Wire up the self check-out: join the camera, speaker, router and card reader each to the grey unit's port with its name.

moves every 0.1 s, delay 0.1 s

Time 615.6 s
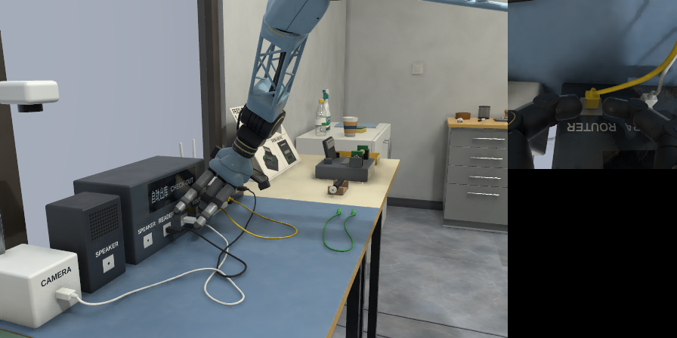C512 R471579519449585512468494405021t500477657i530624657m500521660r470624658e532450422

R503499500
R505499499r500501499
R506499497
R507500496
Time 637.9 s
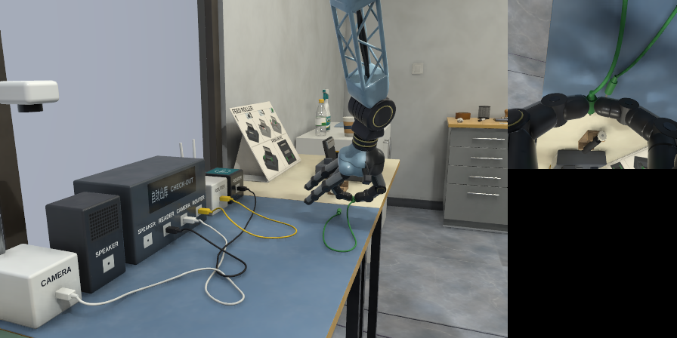C512 R565576532495591542400492505005t500484658i530619662m500512660r470619662e545421435

R480476474500490500500
R477480473500488500500e503481470
R476484473500487499500
R475487473499486499500
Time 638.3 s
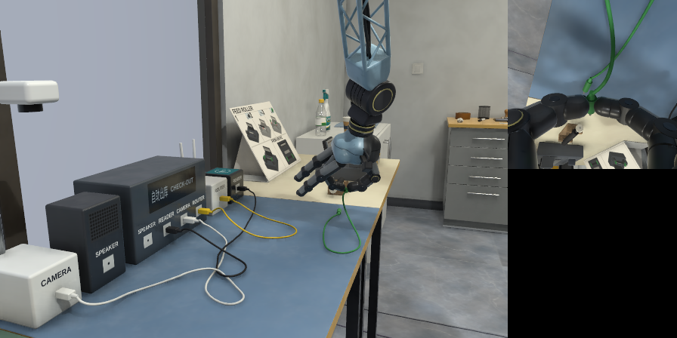C512 R557567522489591540401492490005t500484658i530619662m500512660r470619662e547412423

R473488473499485500500e501490473
R470489474500484500500
R469492474500483500500
R466494474500483500500
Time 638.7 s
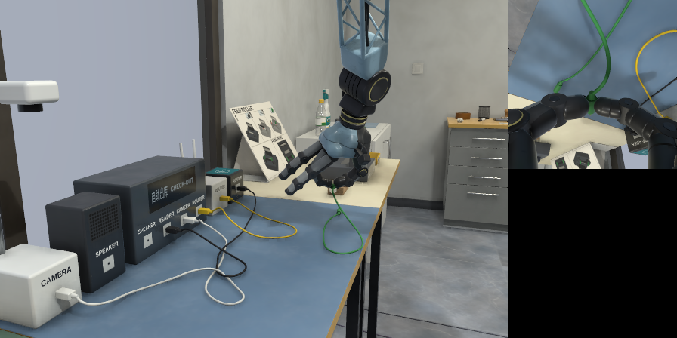C512 R547563512483591537404493472005t500484658i530619662m500512660r470619662e548409415

R466495475500482501500
R466496475500482501500
R467497476500483500500
R466498476499484500500
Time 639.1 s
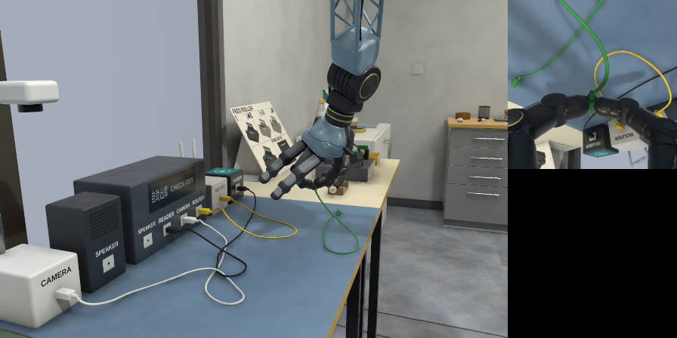C512 R532560500473591531416493447005t500484658i530619662m500512660r470619662e548408405

R466499476499484500500e500501487
R466501476500484500500
R466501477500484501500
R466502478500485501500
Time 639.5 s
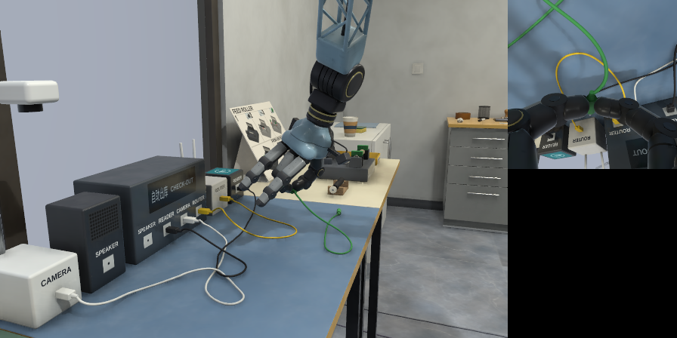C512 R518560490467591524430494429005t500484658i530619662m500512660r470619662e548408400

R466502480499485501500
R466504480499486500500
R469504482500487500500
R476504485500490500500
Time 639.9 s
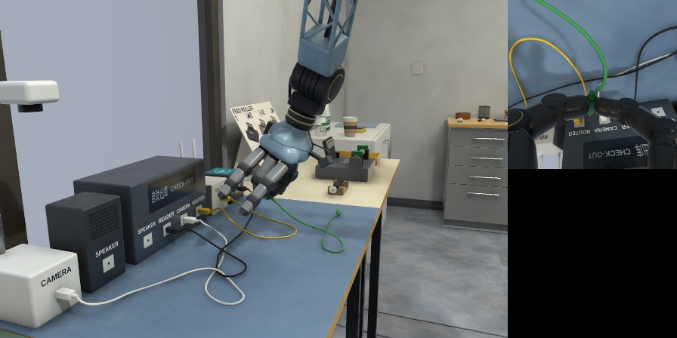C512 R505561483463591517444493418005t500484658i530619662m500512660r470619662e547409398

R483503489500493501500
R491501495500496501500
hold
hold
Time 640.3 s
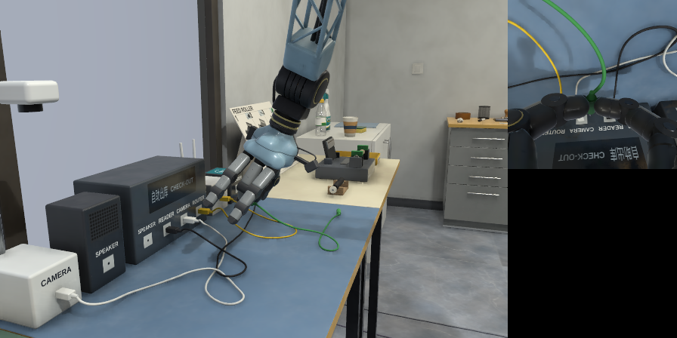C512 R498563478461591513453493412005t500484658i530619662m500512660r470619662e546411397

hold
R500500500
R498501498
R494502494500498500500
R488504489500496500500e497506494
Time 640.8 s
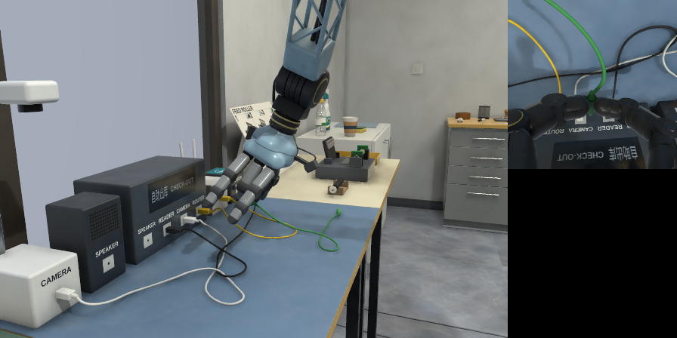C512 R497563477461591513454493412005t500484658i530619662m500512660r470619662e546412397

R481506485500494500500
R477508482500493500500
R475509481500493500500
R474510483500494500500
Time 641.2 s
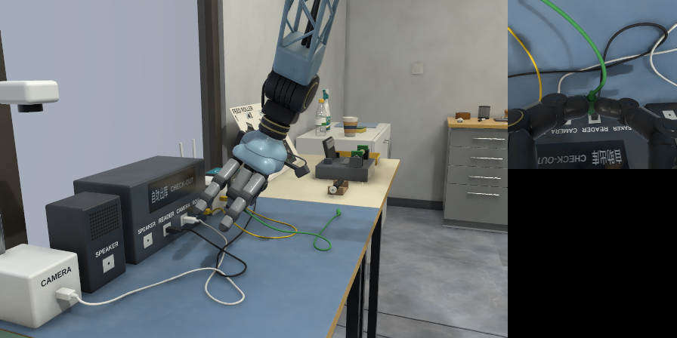C512 R490566471460591510461493408005t500484658i530619662m500512660r470619662e544415394

R474511485500494500500
R475512488500495500500
R475512491500497501500e492517497
R475512493500498501500
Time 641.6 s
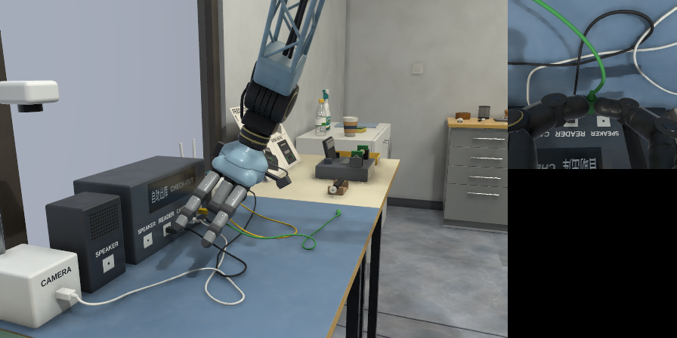C512 R479570465460591507468493405005t500484658i530619662m500512660r470619662e542421393

R475515494500498500500
R475515497
R476515498
R478512499500499501500
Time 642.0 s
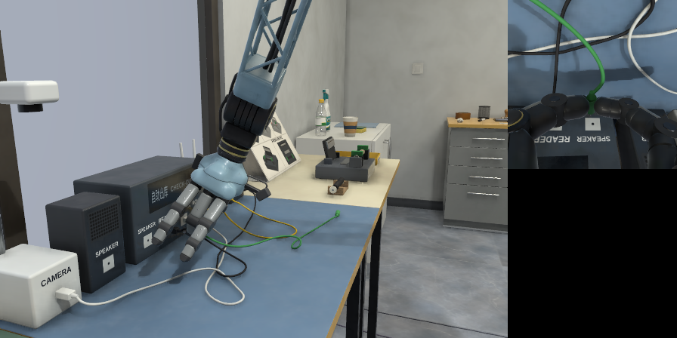C512 R469576463460591506470493405005t500484658i530619662m500512660r470619662e538428393

R481510500
R483506503
R487504503
R491502503
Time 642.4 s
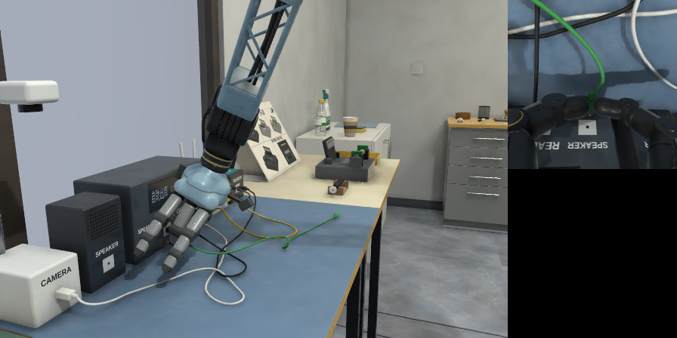C512 R462580463460591506471493405005t500484658i530619662m500512660r470619662e536434395

R494500503
R497500503
hold
hold
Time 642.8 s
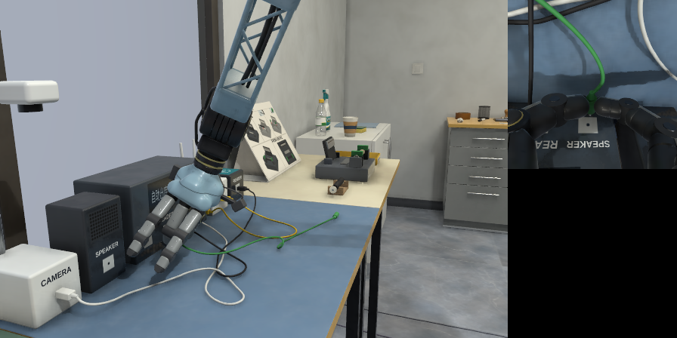C512 R459580464459591506471493405005t500484658i530619662m500512660r470619662e536435396

hold
hold
hold
hold
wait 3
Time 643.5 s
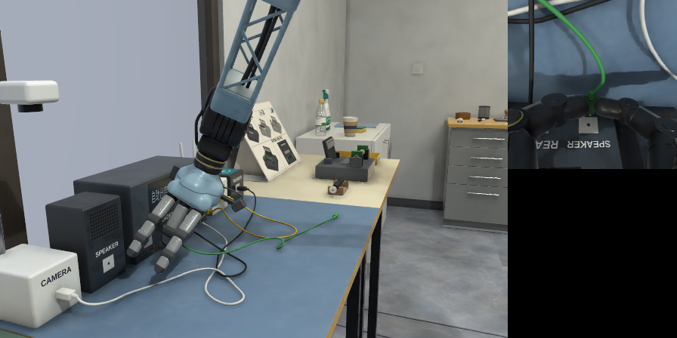C512 R459580464459591506471493405005t500484658i530619662m500512660r470619662e536435396

R498500501
R495500502
R492500503
R491500504
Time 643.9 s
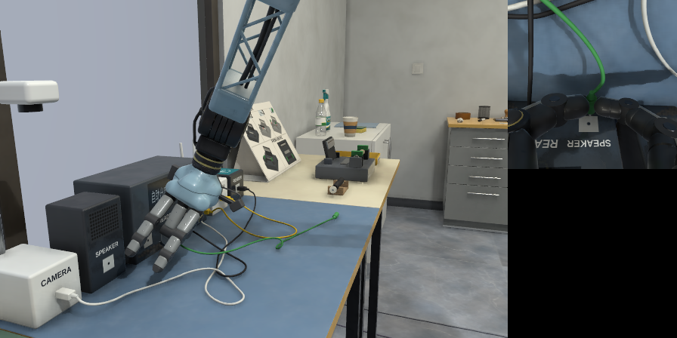C512 R457580465459591506471493405005t500484658i530619662m500512660r470619662e535436396

R490500504
R489500504
R491500503
R494500502
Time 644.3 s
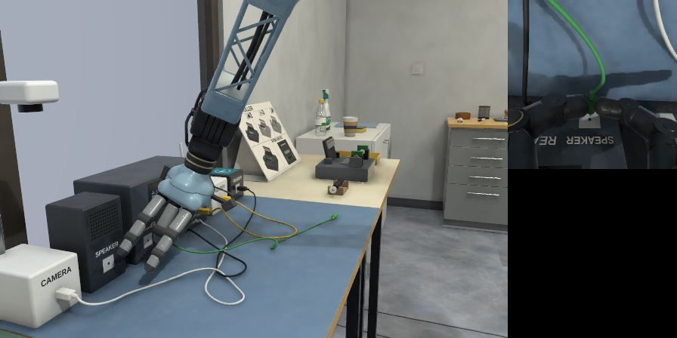C512 R453581466459591506471493405005t500484658i530619662m500512660r470619662e534438397

hold
R499500500
hold
hold
hold
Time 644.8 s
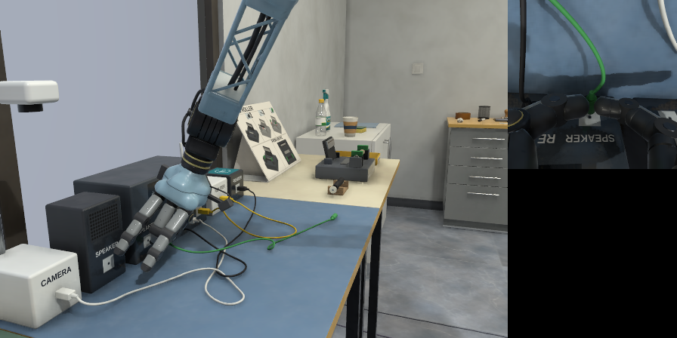C512 R453581467459591506471493405005t500484658i530619662m500512660r470619662e534439397

R499499501
R498499501
R497499502
R496500502
R496500502
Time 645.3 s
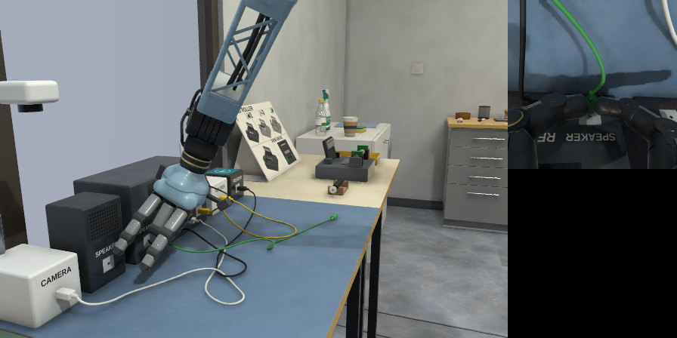C512 R452580467459591506471493405005t500484658i530619662m500512660r470619662e534439398

R497500501
hold
hold
hold
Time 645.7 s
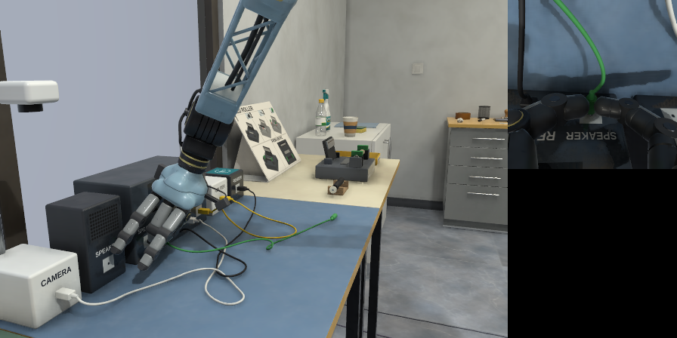C512 R451581467459591506471493405005t500484658i530619662m500512660r470619662e534440398

hold
hold
R495499501
R493499502
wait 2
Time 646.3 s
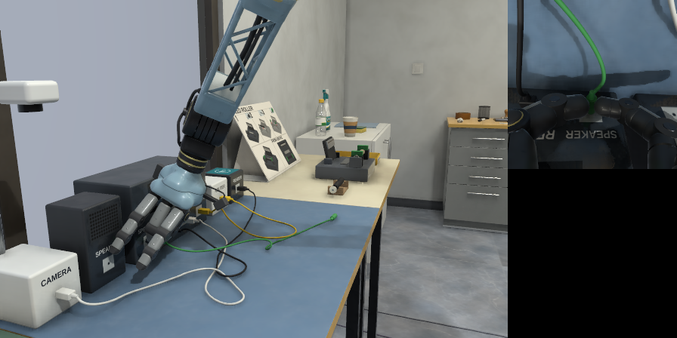C512 R450581468459591506471493405005t500484658i530619662m500512660r470619662e534440398

R497500501
R498500501
hold
hold
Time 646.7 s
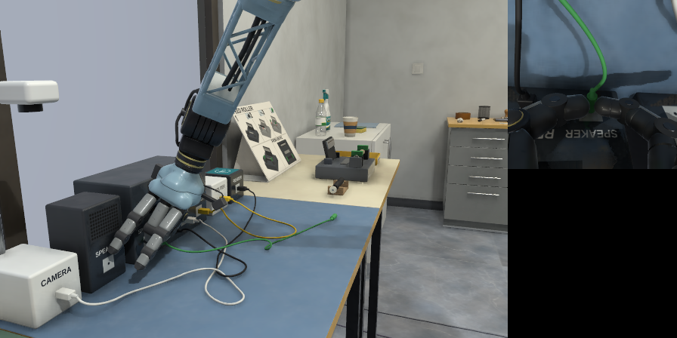C512 R449580468459591506471493405005t500485658i530619662m500512661r470619662e534441398

hold
hold
hold
Ri500508494r500508493
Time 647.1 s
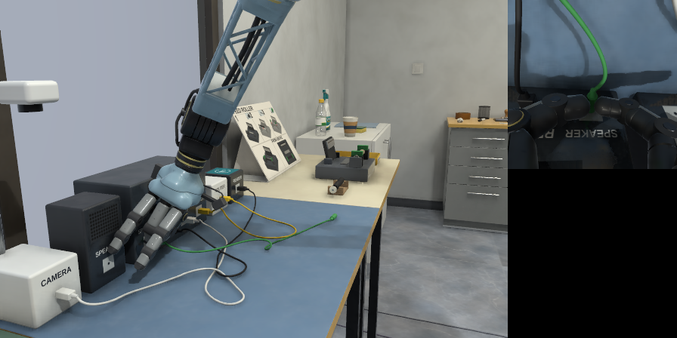C512 R449580468459591506471493405004t500485658i530619662m500512661r470619662e534441398

Rr500511490
Rr500511490
Rr500504497
Rr500499501
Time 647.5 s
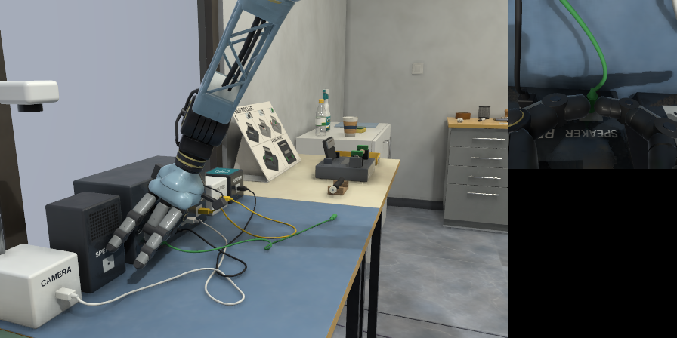C512 R449580468459591506471493405004t500485658i530625656m500512661r470628653e534441398

Rr500496504
hold
hold
R497499502500498500500
R496499503500497500500
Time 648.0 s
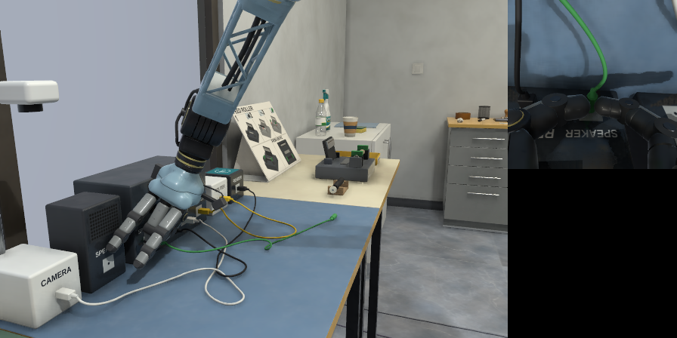C512 R449580468459591506472493404004t500485658i530626656m500512661r470626655e534441398

R496499503500497500500
R497500502
hold
hold
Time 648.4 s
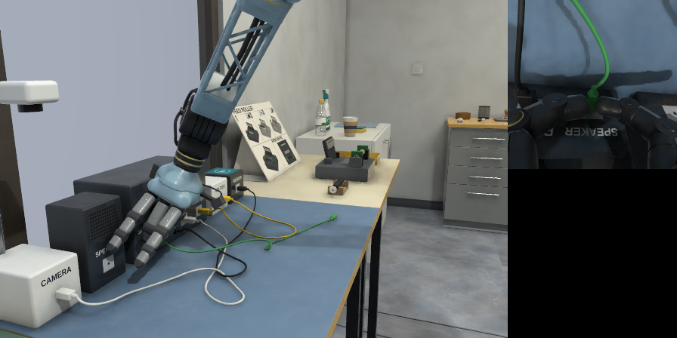C512 R448580468459591504474493404004t500485658i530626656m500513661r470626655e533441399

hold
hold
hold
hold
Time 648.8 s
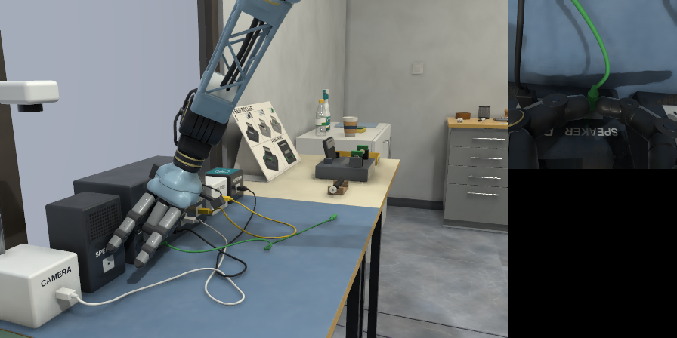C512 R448580468459591504474493404004t500486657i530626656m500513661r470626655e533441399

R500500501t500506497m500489494
R501500500t500502499m500497498
Rt500499500m500501500
R502500500
Rt500498500m500501500
Rt500498500m500501500
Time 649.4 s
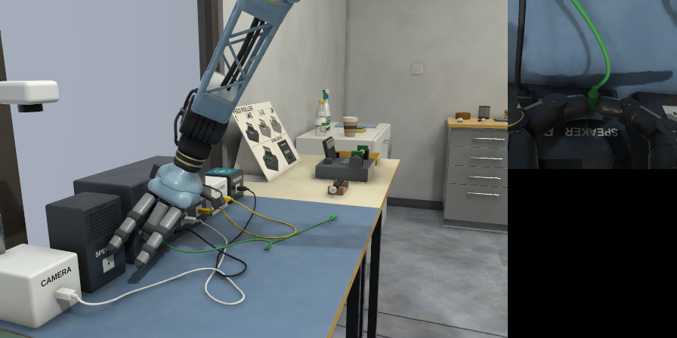C512 R449580468459591505474493404006t500485657i530626656m500514661r470626655e533441399

Rt500496500m500504500
Rt500494500i500500501m500507499
Rt500495500i500499501m500506499r500499501
Rm500502499
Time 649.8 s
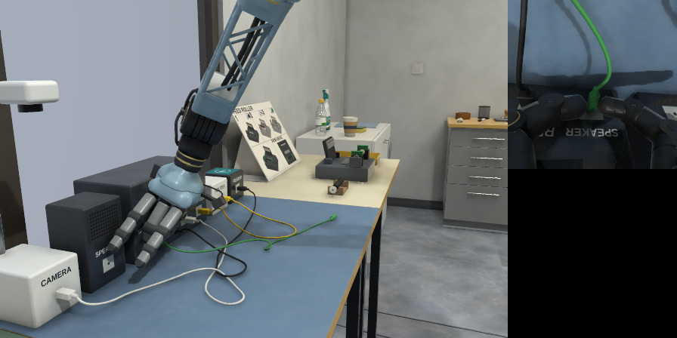C512 R449580468459591504474493404016t500480657i530626655m500519660r470626656e534441399

hold
Ri500502498r500499501
R500500499t500500501
R501502499500498503500
R502504499501496505500
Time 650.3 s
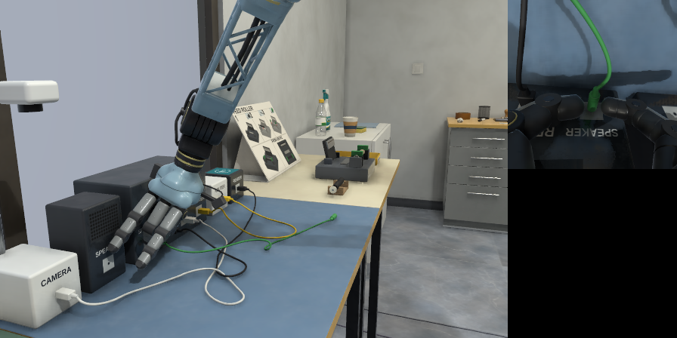C512 R449580468459591504474493404018t500479658i530623659m500519660r470625657e534441400

R503505500502496506500
R501504498503496506500
R502505498503495505500
R502504499502495505500
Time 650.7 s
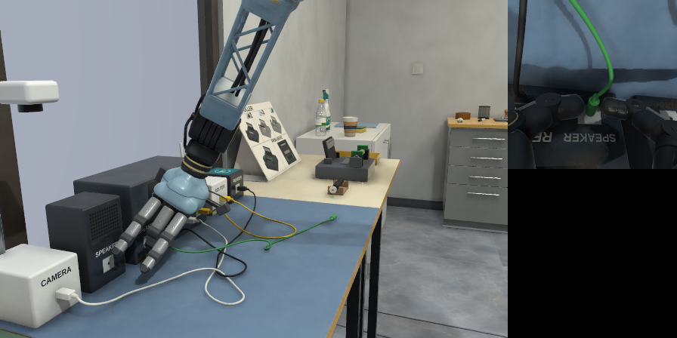C512 R449582468452587504481494402017t500479658i530623659m500519660r470625657e534439402

R502503500
hold
hold
hold
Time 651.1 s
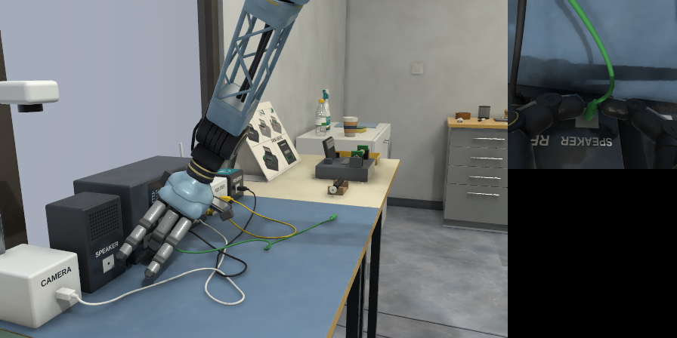C512 R450583467448586504484495401017t500479658i530623659m500519660r470625657e534440402

R500500500t500499500
hold
hold
hold
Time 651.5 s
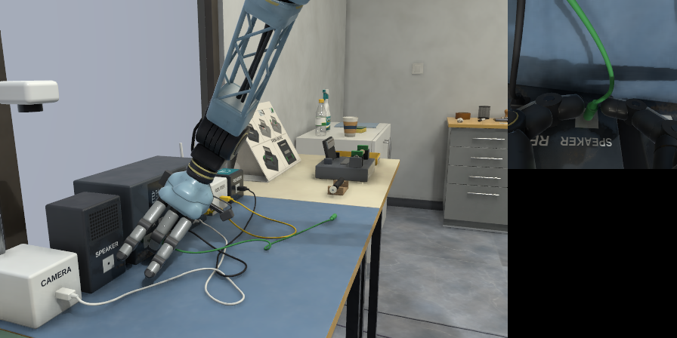C512 R450583467448586504484495401018t500479658i530623659m500519660r470625657e534440402

R499500501
R498500501
R498500501
hold
hold
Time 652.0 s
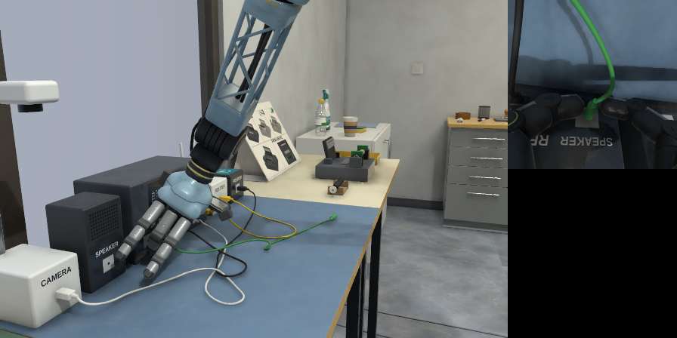C512 R449583468449586504484495401018t500479658i530623659m500519660r470625657e534440402

hold
Rt500503500i500502498m500496500
Rt500505500m500495500
Rm500495500
Rt500504500m500495500
Rt500501499i500502498m500496498
